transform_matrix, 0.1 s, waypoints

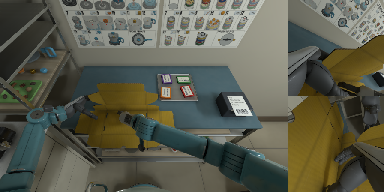R 445 61 17, 51 -16 -84, 37 93 5, 71, tips 11 6 125, 20 90 126, 4 93 125. L 451 198 113, -10 -97 -21, -99 7 15, 96, tips 15 12 123, 20 -95 127, 4 -106 126. Base. Head 0 52. Camera 116 0 621, 62 0 -79, 0 -100 0
right matrix: -0.774 0.372 0.513 0.445 0.340 0.927 -0.159 0.061 -0.534 0.051 -0.844 0.017; gripper: 0.071; thumb: 0.011 0.006 0.125; index: 0.020 0.090 0.126; middle: 0.004 0.093 0.125
left matrix: 0.130 -0.986 -0.104 0.451 -0.227 0.072 -0.971 0.198 0.965 0.150 -0.214 0.113; gripper: 0.096; thumb: 0.015 0.012 0.123; index: 0.020 -0.095 0.127; middle: 0.004 -0.106 0.126
base: 0.000 0.000 0.000
head: 0.000 0.908

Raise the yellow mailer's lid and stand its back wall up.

right matrix: -0.780 0.383 0.495 0.444 0.345 0.923 -0.171 0.056 -0.522 0.038 -0.852 0.012; gripper: 0.077; thumb: 0.015 0.002 0.125; index: 0.021 0.093 0.126; middle: 0.004 0.092 0.125
left matrix: 0.238 -0.969 -0.059 0.463 -0.117 0.032 -0.993 0.194 0.964 0.243 -0.106 0.117; index: 0.021 -0.094 0.127
head: 0.002 0.908
